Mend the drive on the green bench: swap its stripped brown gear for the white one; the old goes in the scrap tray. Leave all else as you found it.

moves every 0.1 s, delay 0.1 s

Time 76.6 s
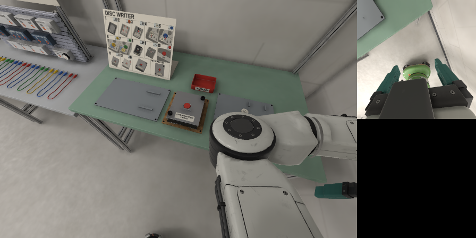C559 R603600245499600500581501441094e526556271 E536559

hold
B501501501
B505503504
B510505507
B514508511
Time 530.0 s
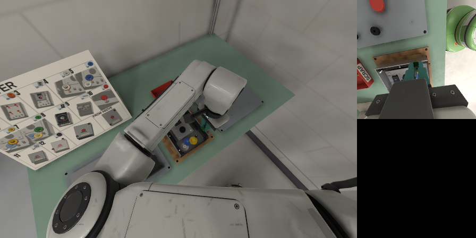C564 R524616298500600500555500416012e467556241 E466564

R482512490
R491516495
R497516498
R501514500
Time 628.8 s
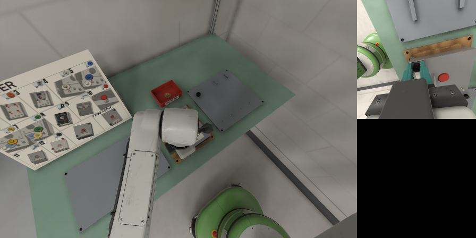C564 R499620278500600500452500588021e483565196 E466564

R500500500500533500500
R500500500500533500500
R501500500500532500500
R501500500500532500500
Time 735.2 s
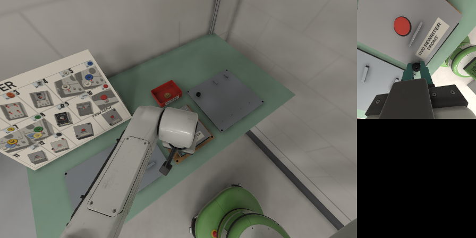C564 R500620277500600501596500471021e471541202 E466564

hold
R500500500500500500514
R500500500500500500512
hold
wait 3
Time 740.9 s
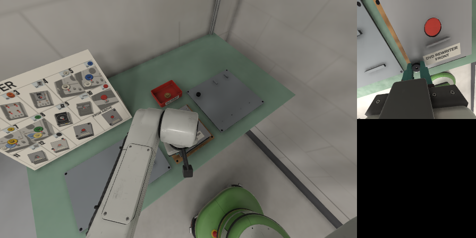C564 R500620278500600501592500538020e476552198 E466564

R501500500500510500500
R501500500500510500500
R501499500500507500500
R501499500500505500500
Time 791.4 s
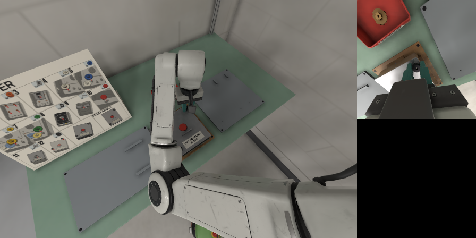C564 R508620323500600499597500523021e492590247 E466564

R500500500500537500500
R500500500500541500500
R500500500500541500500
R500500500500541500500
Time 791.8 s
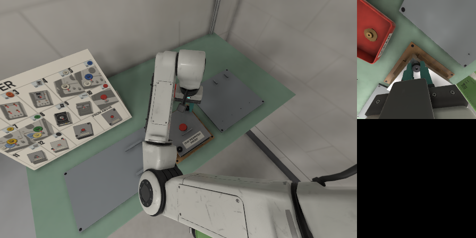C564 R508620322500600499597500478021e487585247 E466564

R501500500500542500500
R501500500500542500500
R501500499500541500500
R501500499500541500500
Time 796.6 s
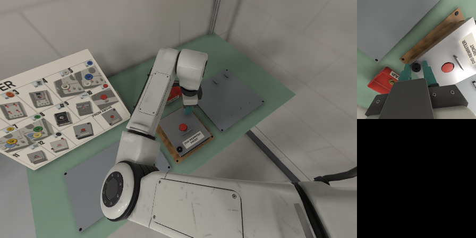C564 R508620322499600500511500401033e475570247 E466564

R501500500500468500500
R501500500500468500500
R500500500500468500500
R500499500500468500500
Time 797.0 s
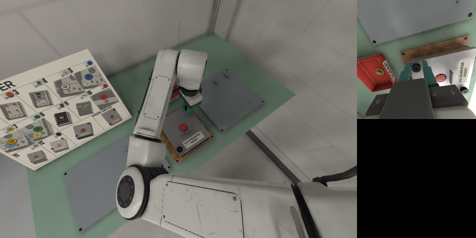C564 R508620322499600500555500416033e479576247 E466564

R501500500499468500500
R500500500499468501500
R500500500500468501500
R500499500500468500500
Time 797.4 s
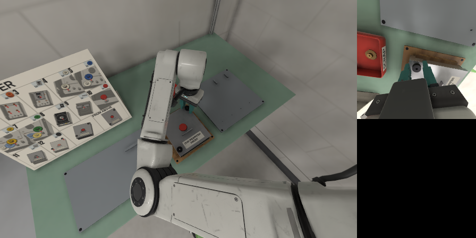C564 R508620322499600499587500450033e484582247 E466564

R500499500500468500500
R501500500500469500500
R501500499500469500500
R500500499500468500500
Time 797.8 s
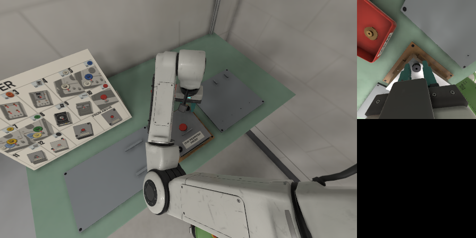C564 R508620322500600499600500494033e490588247 E466564

R500500500500475501500
R500500500500487501500
hold
hold
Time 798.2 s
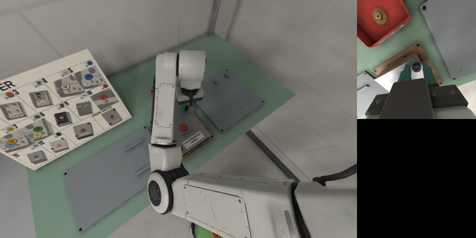C564 R508620322500600499597501523033e492590247 E466564

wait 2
R500499501
hold
R500500500
hold
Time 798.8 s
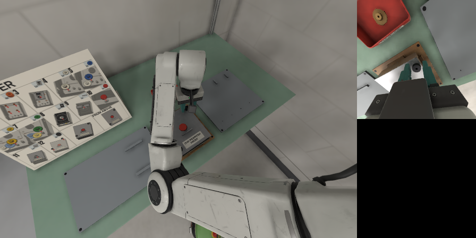C564 R508620323500600499597501522033e492590247 E466564

hold
R500499500500500500496
hold
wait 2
R500500500500500500496
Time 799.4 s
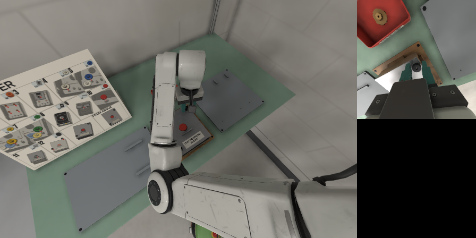C564 R508620323500600499597501522029e492590247 E466564

hold
R501500500500500500496
hold
R501500500500500500496
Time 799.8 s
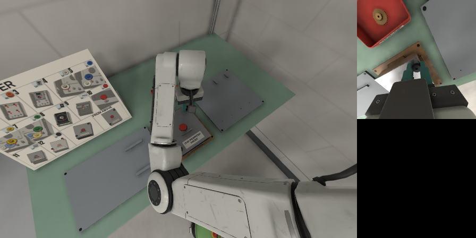C564 R508620323500600499597501522021e492590247 E466564

hold
hold
R500500500
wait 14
R500500500500509500500
R500500500500525500500
R500500500500537500500
R500500500500541500500
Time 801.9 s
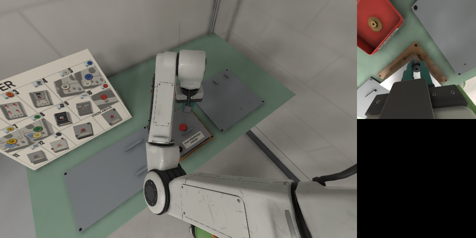C564 R508620323499600499600501500021e490588247 E466564

R500500500500541500500
R500500500500541500500
R500500500500542500500
R500500500500542500500
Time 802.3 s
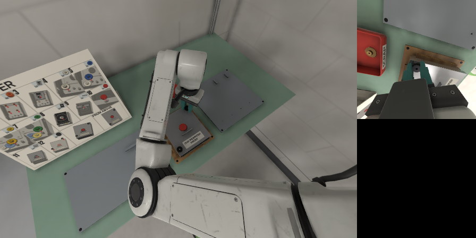C564 R508620322499600499583501444021e483581247 E466564

R500500500500541500500
R500500500499541500500
R500500500499541500500
R500500500500541500500
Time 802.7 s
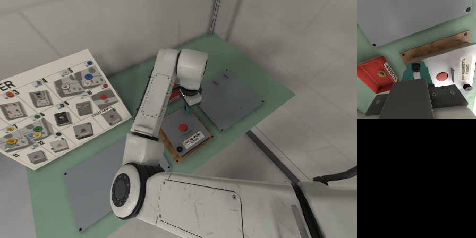C564 R508620322499600500536500407021e477574247 E466564

R500500500500542500500
R500500500500542500500
R500500500500541500500
R500500500500541500500
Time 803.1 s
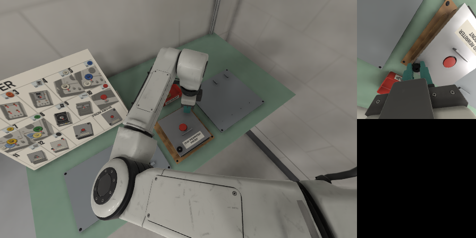C564 R508620322499600500477500403021e473566248 E466564

R500500500500541500500
R500500500500541500500
R500500500500542500500
R500500500500542500500
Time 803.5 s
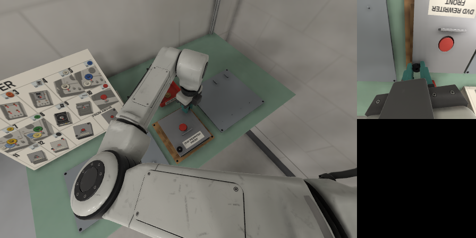C564 R507620322499600501427500432021e469559250 E466564

R500500500500541500500
R500500500500532500500
R500500500500517500500
hold
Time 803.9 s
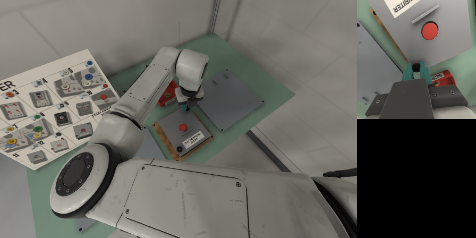C564 R507620323500600501403500476021e467553251 E466564

hold
R500500500500500500515
R500500500500500500512
hold
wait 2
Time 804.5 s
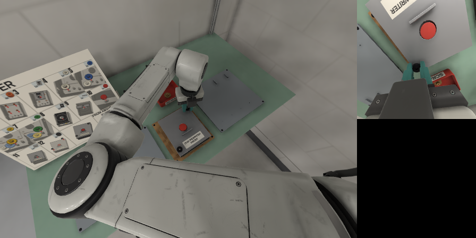C564 R507620323500600501402500478024e467552251 E466564

hold
hold
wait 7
R500499500500493500500
R500499500500481500500
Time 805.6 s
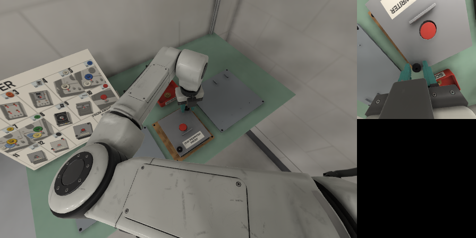C564 R507620323500600501403500477033e467552251 E466564

R500500500500471500500
R501500500500468500500
R500500500500468500500
R500500500500468500500
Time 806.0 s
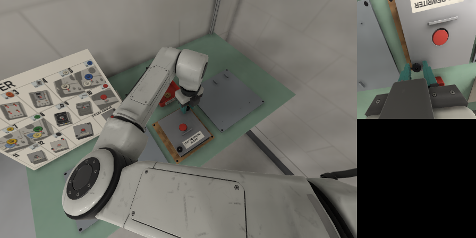C564 R507620322500600501419500441033e468556250 E466564

R500500500500468501500
R501500499500468501500
R501499500500468500500
R500500500500468500500
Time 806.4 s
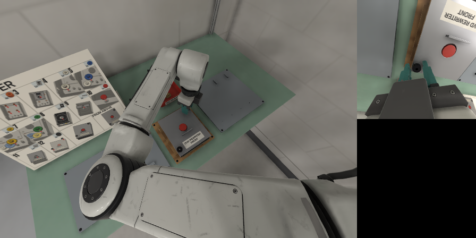C564 R508620322499600501454500411033e471562249 E466564

R499500500500468500500
R500500499500468500500
R500499499500468500500
R500499500500468500500
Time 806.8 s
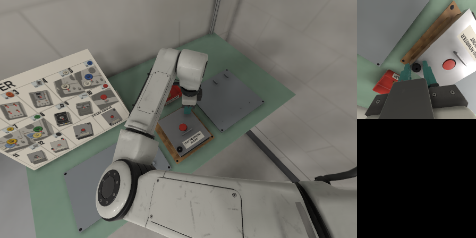C564 R508620322499600500499500400033e474568248 E466564

R500500500500468501500
R501500500500468500500
R500500500500468500500
R500500500500468500500
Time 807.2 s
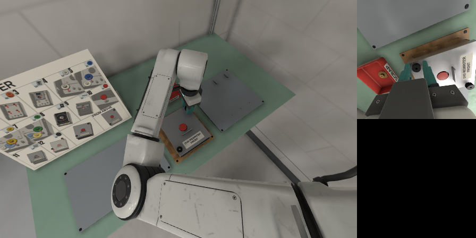C564 R508620322499600500544500410033e478574247 E466564

R500500500500468501500
R500499500500468500500
R500499500500468500500
R501500500500468500500
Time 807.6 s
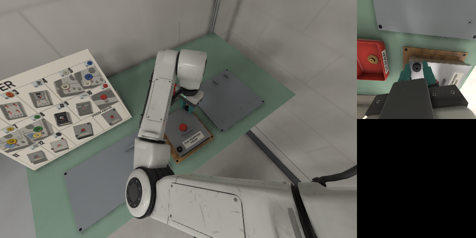C564 R508620322499600499580500440033e482580247 E466564

R501500500499468500500
R500500500500468500500
R500500500500469500500
R500500500500469501500
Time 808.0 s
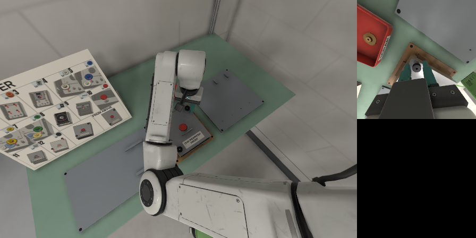C564 R508620322500600499598500482033e488586247 E466564

R501500501500468501500
R501500500500475500500
R500499500500487500500
hold
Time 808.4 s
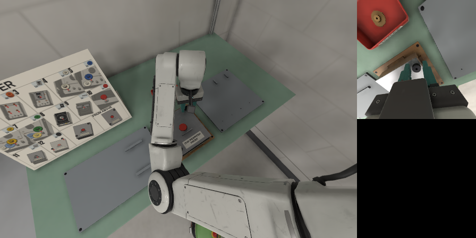C564 R508620323500600499598501521033e492590247 E466564

hold
R500500499
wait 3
R500500500500500500496
hold
hold
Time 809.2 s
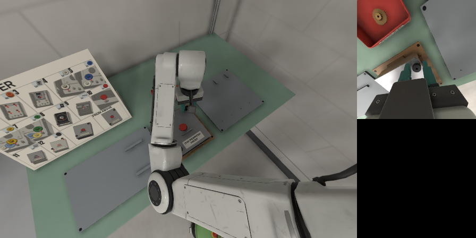C564 R508620323500600499598501522033e492590247 E466564

hold
R500499500500500500496
hold
R500500500500500500496
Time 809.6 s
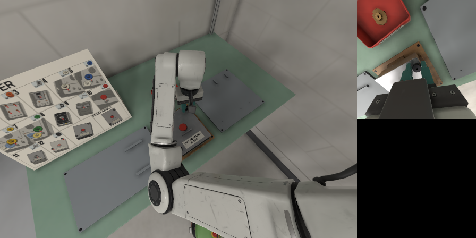C564 R508620323500600499598501522025e492590247 E466564

hold
R500500500500500500496
hold
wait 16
R500499500500509500500
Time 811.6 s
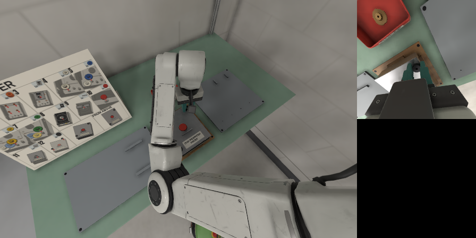C564 R508620323500600499598501522021e492590247 E466564

R500499500500525500500
R500499500500537500500
R500500500500541500500
R500500500500541500500
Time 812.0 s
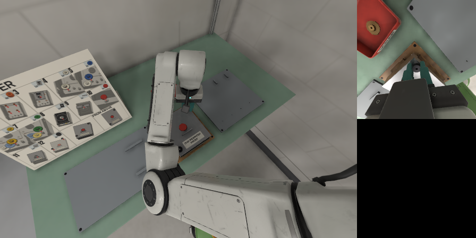C564 R508620323499600499600501492021e488587247 E466564

R500499500500541500500
R500499500500541500500
R501500500500542500500
R501500500500542500500
